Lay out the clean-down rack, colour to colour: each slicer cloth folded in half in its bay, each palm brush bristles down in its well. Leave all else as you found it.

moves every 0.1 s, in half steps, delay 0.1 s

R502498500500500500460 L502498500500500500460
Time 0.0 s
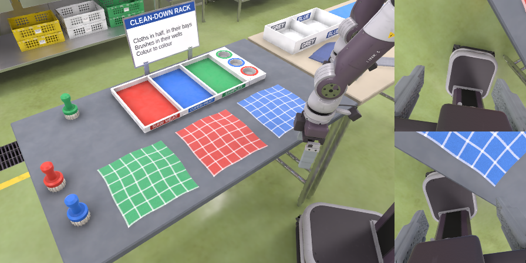C544 R613651452500600500519500598094e635528453 L576649386500600500519500598094e611533376

R498500504500502500460 L503502506500502500460
R491506511500506500477 L504508519500506500471
R482510520500510500500 L507512531500510500500
R475514528500512500500 L512514539500512500500
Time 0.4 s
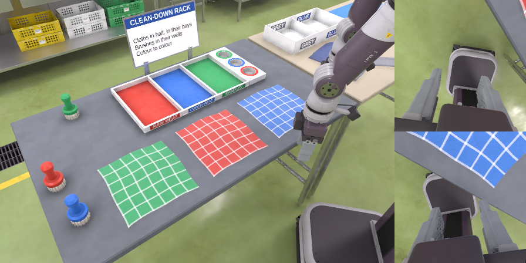C544 R611653454500600500523500597050e633529455 L576651389500600500523500597051e610534379

R471518533500514500500 L517518548500514500500
R468522539500516502500 L521522556500516500500
R464522543502518502500 L522524564502518500500
R459522544502520500500 L521526570502520500500
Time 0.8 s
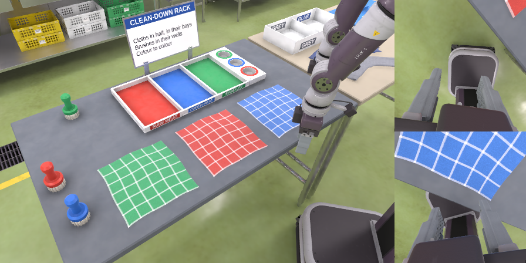C544 R604657463500600500535500594050e627534460 L580656401500600500534500594051e610538387

R455526546502522500500 L523530575502522500500
R455528548500524502500 L522532579502524500500
R457530552500524502500 L522532583502524500500
R458530554502524502500 L524534585502524500500
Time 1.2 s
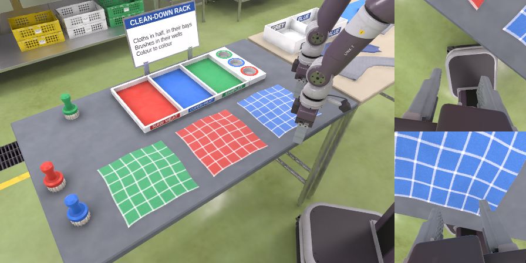C544 R594664473501600499550500587050e621542468 L584663418501600499550500587051e611545399

R456530554502524502500 L524532585502524500500
R455526550502524500500 L524528583502524500500
R455526548502524500500 L524526579502524500500
R457526546502524502500 L525528577502524500500
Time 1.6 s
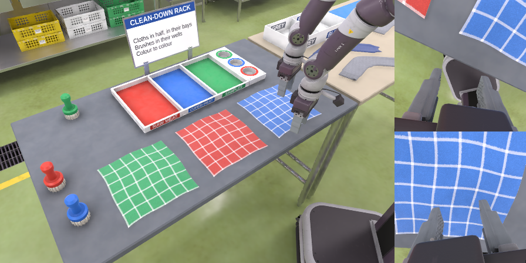C544 R584670485501600500565500576050e616552474 L589670436500600499564500576051e615553411

R462524542502522502500 L523528573502522500500
R462520540502520502500 L522526566502520500500
R464518537502518502500 L520522558502518500500
R466516535502516502500 L519520552502518500500
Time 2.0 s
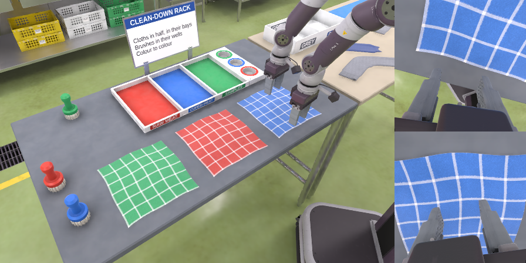C544 R575676494500600500576500565050e613561480 L593676451500600499575500566051e618562419

R473516529500514500500 L516516544502516500500
R478514524500512500500 L513514535502512500500
R482510516502508502500 L510510525502508500500
R489504509502506502500 L506504517502506500500
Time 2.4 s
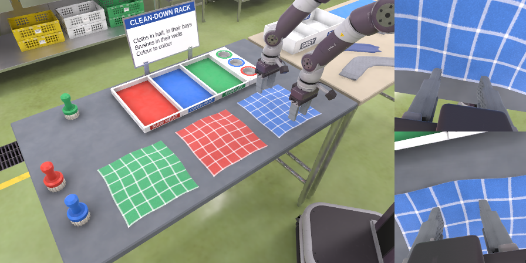C544 R570679500500600500581500559050e611568483 L596680459500600499581500558051e621567424

R496500504 L505500509
hold
hold
hold
hold
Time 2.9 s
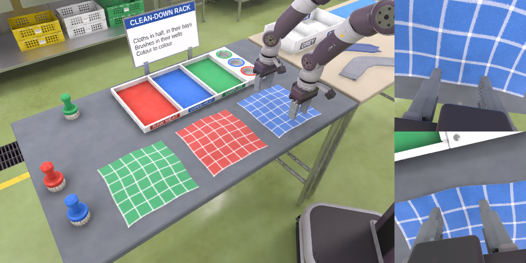C544 R569679500500600500582500557050e611568483 L596680460500600500582500557051e621568424

hold
R502496496 L502498496
L502496496
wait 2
L502500498
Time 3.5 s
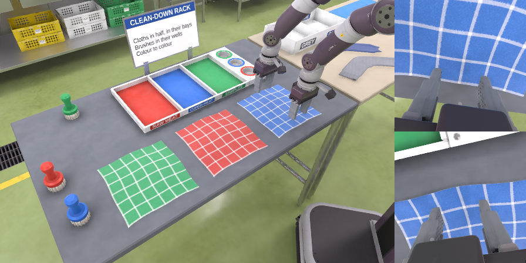C544 R569679500500600500582500557050e611568483 L597680460500600500582500557051e621568424

R500506498 L502506498
R500514498 L500512498
R500522498 L498518498
R502526500 L498522500
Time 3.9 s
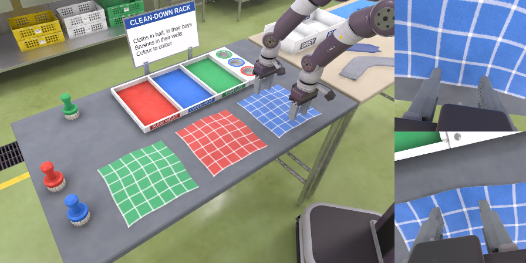C544 R569682500500600500582500557050e610571483 L596682460500600500582500557051e621570425

R502522500 L500520500
R502518498 L500516498
R500512498 L500510498
R500508498 L502506498
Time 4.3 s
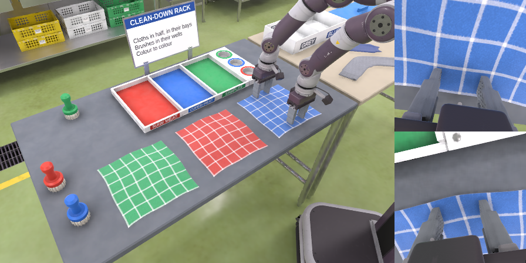C544 R569687500500600500582500557050e610575484 L596686460500600500582500557051e620574425

R500504498 L504504498
R502504496 L504504498
hold
R500506496 L500502498500500500497
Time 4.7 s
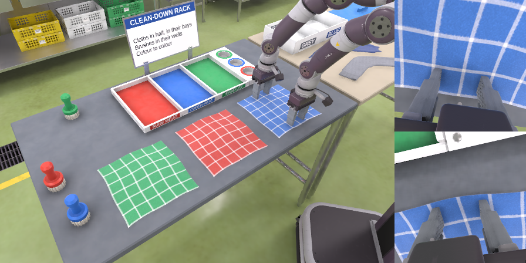C544 R569687500500600500582500557050e610576483 L597687460500600500582500557051e620575425

L502502498500500500490
hold
L500502496500500500509
hold
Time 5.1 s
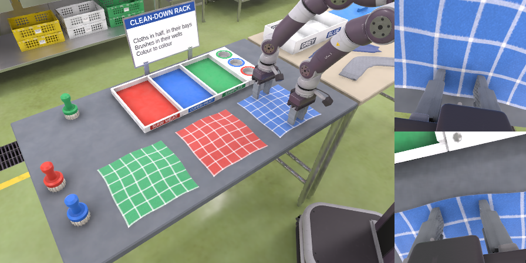C544 R569687500500600500582500557050e610576483 L597687461500600500582500557042e620575425

hold
hold
hold
R502506496500500500497 L502502498500500500497
hold
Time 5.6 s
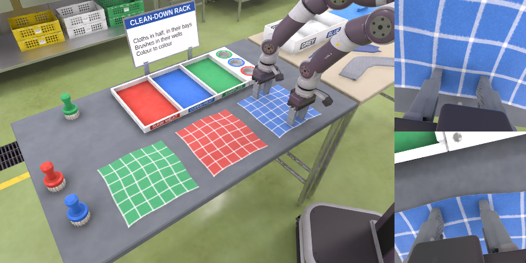C544 R569687500500600501582500557048e610576483 L597687461500600500582500557047e620575425

R502506498498500500497 L500502496500500500497
hold
R502506498500500500497 L502502498500500500497
hold
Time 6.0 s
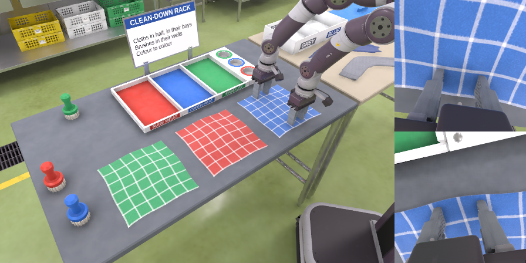C544 R569687500500600500582500557044e610576483 L597687460500600500582500557041e620575425

R502506496500500500497 L500502496500500500497
hold
R502506496498500500497 L500502496500500500497
hold
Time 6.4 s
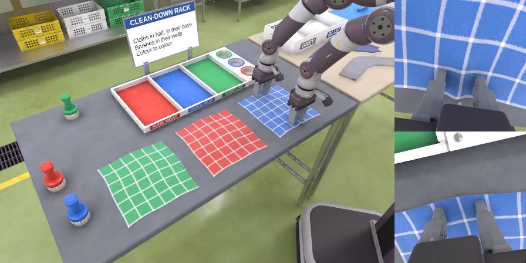C544 R569687500499600500582500557040e610576483 L596687460500600500582500557036e620575425

R502506498500500498497 L502502498500500500497
hold
R502506496498500500497 L502502496500500500497
hold
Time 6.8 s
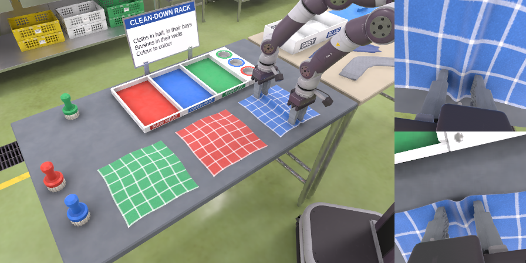C544 R569687500500600500582500557035e610576483 L597687460500600500582500557031e620574425

R504506498500500500497 L502502498500500500497
hold
R502506498500500500497 L500502496500500500497
hold
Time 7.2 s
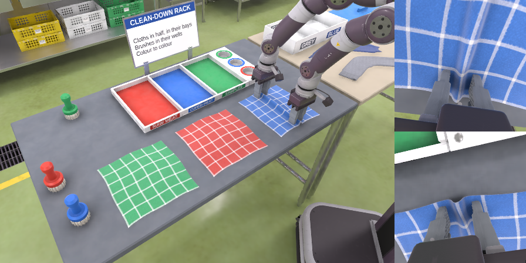C544 R569687500500600500582500557030e610576483 L597687460500600500582500557026e620574425

R504506496500500500497 L500502496500500500497
hold
R502506496498500498497 L502502498500500500497
hold
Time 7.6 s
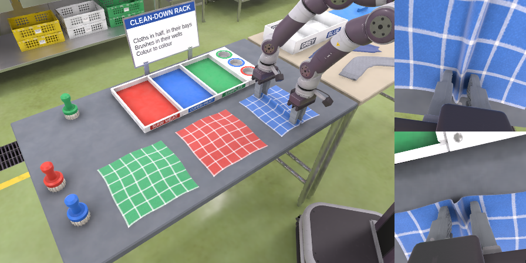C544 R569687500500600500582500557026e610576483 L597687461500600500582500557020e620574425

R502506498500500500497 L500502496500500500497
hold
R504506498500500500497 L502502496500500500497
hold
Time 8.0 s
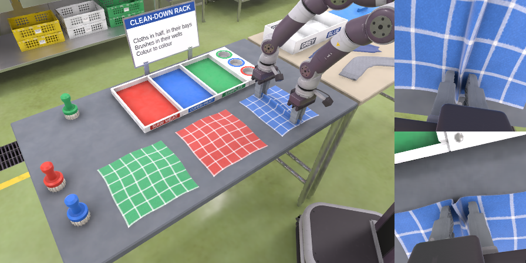C544 R569687500499600500582500557021e610576483 L597687460500600500582500557015e620574425

R504506498498500498497 L502502498498500500497
hold
R502506496500500500497 L500502496500500500497
hold
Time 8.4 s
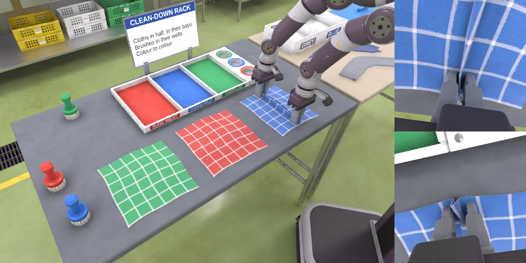C544 R569687500500600500582500557017e610576483 L597687460500600500582500557008e620575425

R504506496500500500497 L500502496500500500497
hold
R502506498500500498497
hold
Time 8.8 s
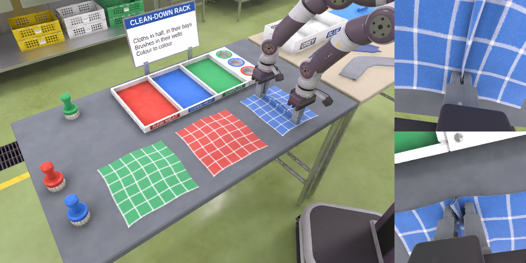C544 R569687500500600501582500557013e610576483 L597687460500600500582500557003e620574425

R502506496498500500497
hold
R504506498500500500497
hold
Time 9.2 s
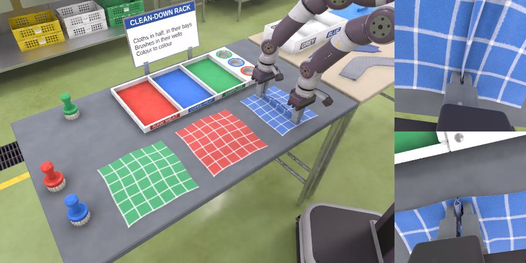C544 R569687500499600500582500557006e610576483 L597687460500600500582500557003e620575425

hold
hold
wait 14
R504502498500500498497 L500498498500500500497
R504498498 L500494498
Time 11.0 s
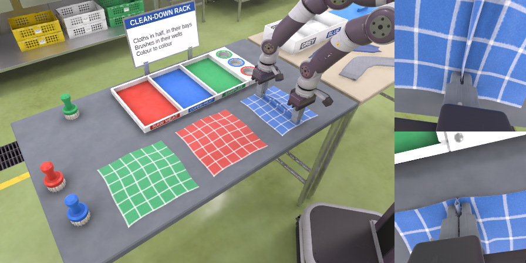C544 R569687500500600500582500557003e610576483 L597687460500600500582500557002e620574425

R504494498 L502490498
R504490498 L502486498500500500505
R504484496 L502484496
R502480496500500500505 L500482496
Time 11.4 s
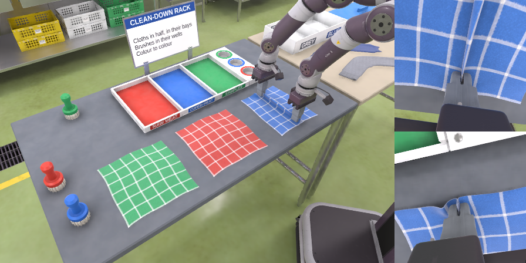C544 R569685500500600500582500557003e610574483 L596685460500600500582500557003e620572425

R500478498 L502480498
R500476500 L502476496
R502470498 L502468498
R504460496 L502464498
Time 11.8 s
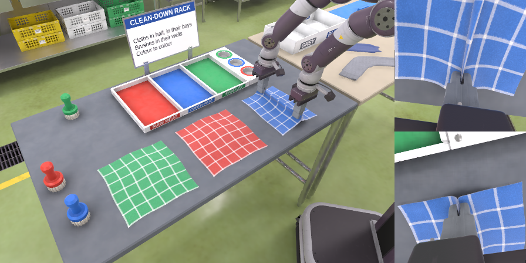C544 R569680500500600500582500557003e611570483 L596680460500600500582500557003e621568424

R504454496 L502458498
R502454498 L502454498
R502454498 L500450498
R502452496 L500450498
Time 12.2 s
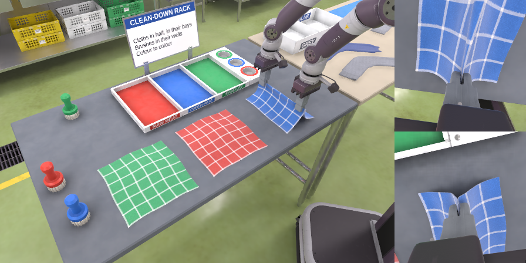C544 R569671500500600500582500557003e613562482 L597670460500600500582500557003e622560422

R502450496 L500450496
R500448496 L500450496
R500450496 L500450498
R502452496 L500452500
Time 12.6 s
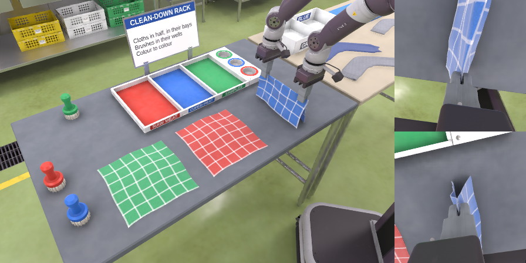C544 R569660500500600500582500557003e616554481 L596660460500600500582500557003e624552420

R502456498 L502456498
R502458498 L502462496
R502464498 L502466496
R502472498 L502470498
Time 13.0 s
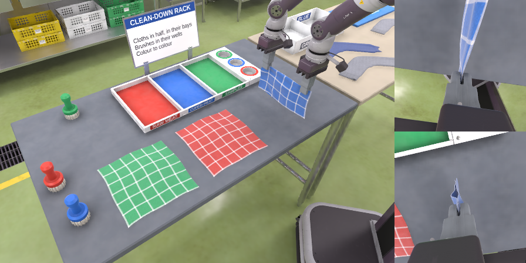C544 R569652500500600500582500557003e618548480 L596651460500600500582500557003e625547417

R502480498 L502478498
R502486498 L502486498
R500492498
hold
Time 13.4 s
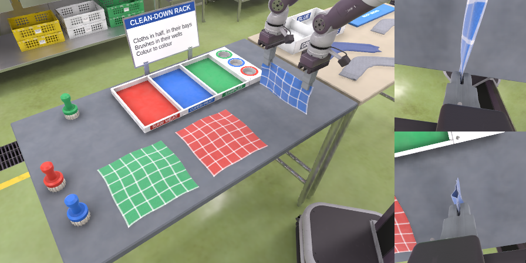C544 R569649500500600500582500557003e619547480 L597648460500600500582500557003e626545417

hold
hold
hold
hold
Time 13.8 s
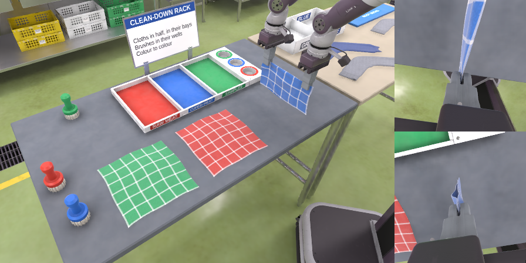C544 R569649500500600500582500557003e619547480 L597648460500600500582500557003e626545417

hold
B502501499
B508503498
B516505497
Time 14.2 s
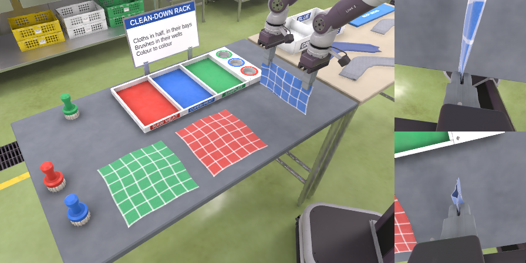C544 R569649500500600500582500557003e618547479 L596648460500600500582500557003e625545417

B524508496
R496500498 B531510494
B538512492
B544514491
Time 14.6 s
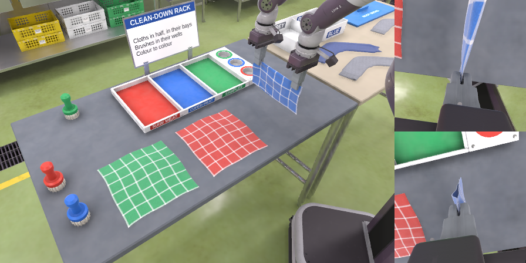C544 R557649500500600500583500556003e605547479 L583648460500600500583500555003e611545416

B549516490
L500498498 B554518489
B558519488
B561520487
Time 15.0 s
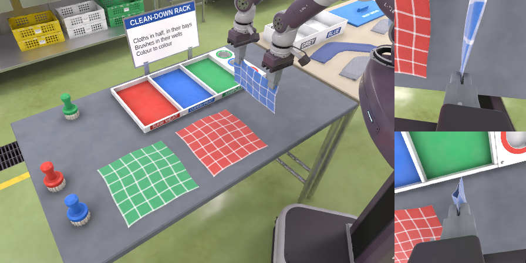C544 R536649502500600500585500553003e584547479 L561648461500600500585500553003e588545416

B564520487
B565521487
B566521487
B565521487
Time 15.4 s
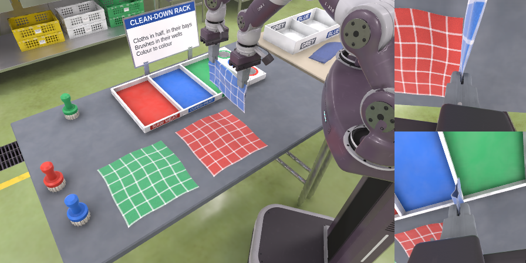C544 R511649505500600500587500550003e558547480 L534648463500600500587500549003e559545417

B563520487
B561519487
B558519488
B553518489
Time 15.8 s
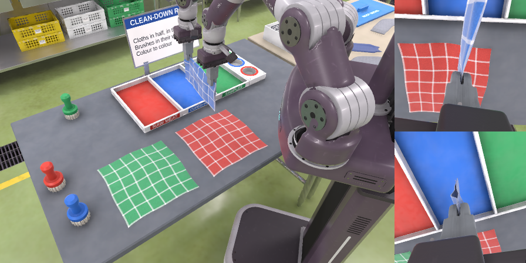C544 R487649508500600500589500546003e534547482 L509648466500600500589500546003e532545418

B548516490
B543514492
B537512493
B530509494
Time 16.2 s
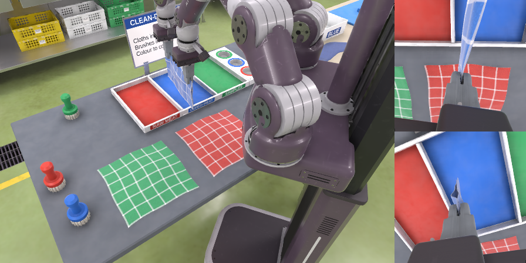C544 R470649511500600500590500544003e516546483 L490648468500600500590500544002e513545420

B523507495
B515505497
B507503498
hold
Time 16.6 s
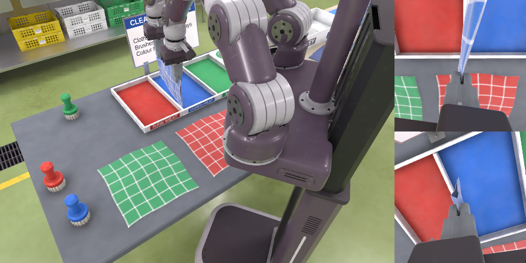C544 R463649513500600500590500543003e509546484 L484648469500600500590500543002e506545421

hold
hold
hold
hold
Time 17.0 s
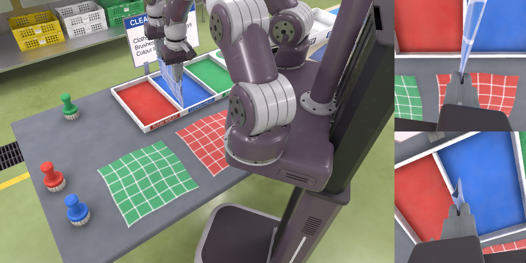C544 R464649513500600500590500543003e509547484 L484648469500600500590500543002e506545421

hold
hold
hold
hold
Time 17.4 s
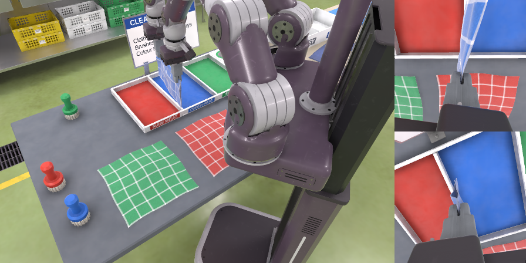C544 R464649512500600500590500543003e509547484 L484648469500600500590500543002e506545421

hold
R496500502504496502500 L502500504504496502500
R492500503508492505500 L503502510508492505500
R487502507510490505500 L504504517510490505500
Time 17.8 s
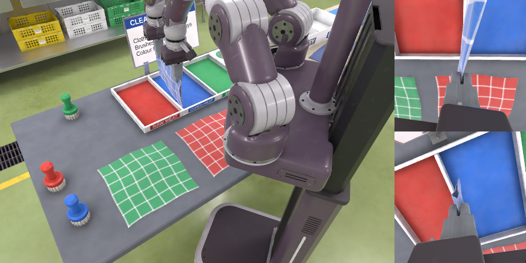C544 R463649513499600502589500545003e509547484 L484649470498600502589500545002e507545421

R485504511511488507500 L504506520511488507500
R483508512513488507500 L502508522513488507500
R483508512515488508500 L502508522515488508500
R483510510513488507500 L502510520513488507500
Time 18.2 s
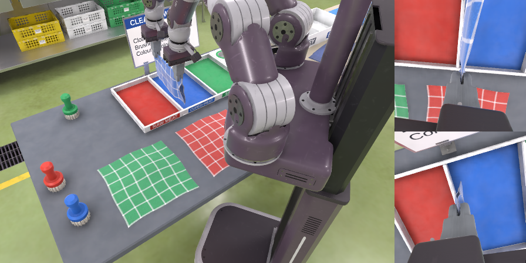C544 R459651516493599511585500553003e508548483 L484651476493599511585500553003e508546422

R485510509511488507500 L502510516511488507500
R489510505508490505500 L501510512510492505500
R492512501506494505500 L501512508506494503500
R494514499 L502516504
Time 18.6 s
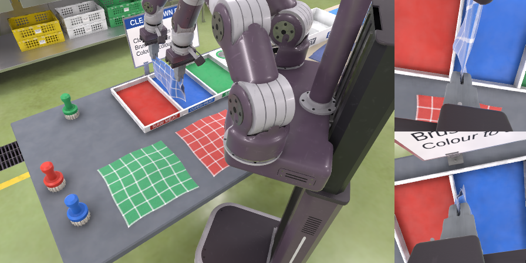C544 R456654518488598516581500559003e507550483 L484654479488598516581500559003e509548423

R498516498 L500518500
R500518496 L500520498
R502522496 L502522498
R504522498 L502520498
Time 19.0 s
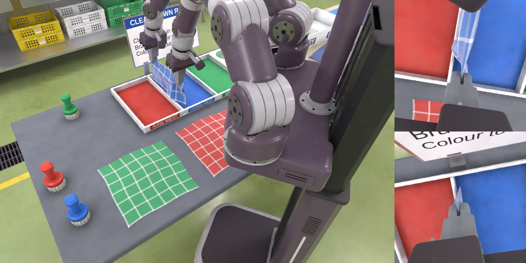C544 R456659518488598516581500559003e506553484 L484658479488598516581500559003e509551425

R504518500 L502520498
R508514503500500502500 L506516501500500502500
R513512507500500504500 L512512505500500504500
R517510510497500506500 L517508508497500506500
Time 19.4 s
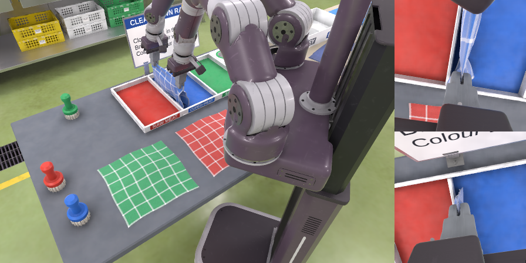C544 R457663519487598516581501559003e506555485 L485662480487598516581501559003e509555427

R519508510495500506500 L519508510495500508500
R521510512495500508500 L521512512495500508500
R525512515495500508500 L523516514495500508500
R525514515495500508500 L525518515495500510500
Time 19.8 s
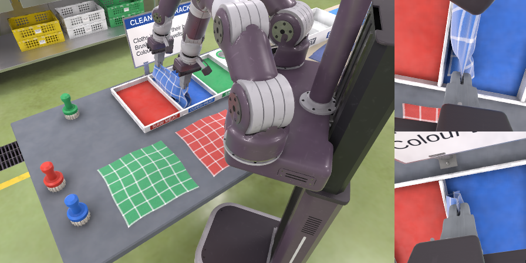C544 R462665522482598512580508559003e509555489 L490666483482598512580508559003e514559430

R523514514495500510500 L525516515495500510500
R523516514493500509500 L525516515495500510500
R525516515493500509500 L525516515493500509500
R523516514493500509500 L523518512493500509500
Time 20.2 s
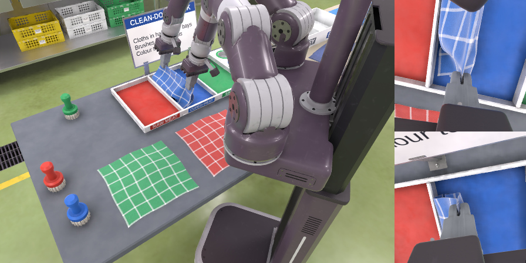C544 R467670526476597507580516558003e512558494 L495670487475597507580516558003e519565434

R521514514495500510500 L521518512495500510500
R521518512495500510500 L521518512495500510500
R521522510493500509500 L521520512493500509500
R523522510493500509500 L521522510493502509500
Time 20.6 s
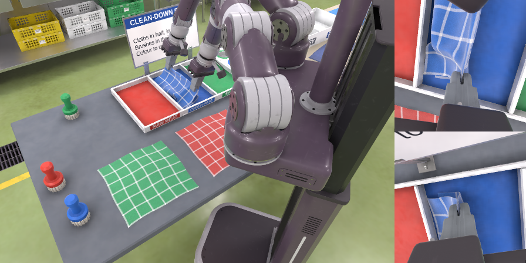C544 R471674529469595503578524557003e517562499 L499674490469595502578525558003e524574437

R523520510495500510500 L519522510495502510500
R519518510495500510500 L517520508497500508500
R515520508495500508500 L517516508495500508500
R511518507495500506500 L513516507495500506500
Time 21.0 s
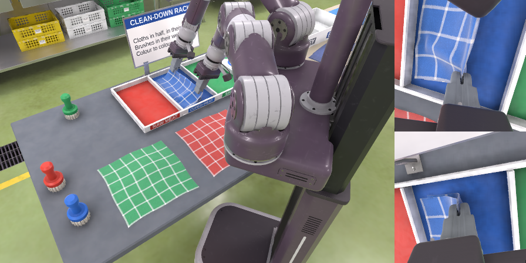C544 R475679531463593499577531556003e522568502 L503679493463593498577532556003e528582439

R510514505497500506500 L509514507497500506500
R510512505 L508514503
R510512503 L508512501
R506508503 L508510501
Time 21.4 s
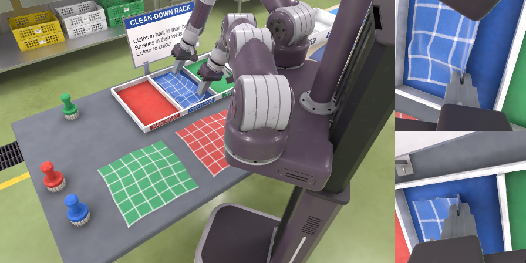C544 R477682533461592497576534555003e523571504 L505682494460592497576535555003e530589440

R504506500 L506506501
hold
R502498498
hold
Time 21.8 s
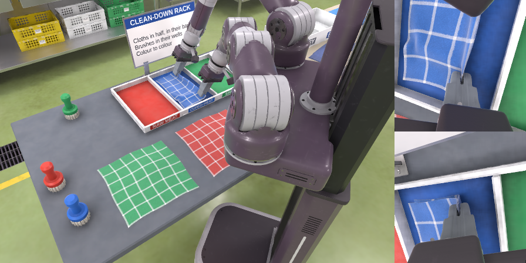C544 R477683533461592497576534556003e524572504 L505683495461592497576534555003e531590440

hold
R500498498500500500519 L500498496500500500520
hold
hold
hold
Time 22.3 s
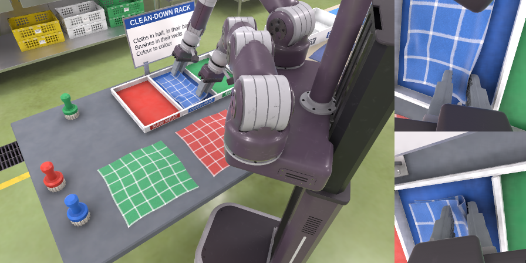C544 R477683533461592497576534555022e524572504 L505683495461592497576534555023e531590440

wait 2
L502498498
R502498498
R504496498 L502496498
hold
R504496498 L504494500
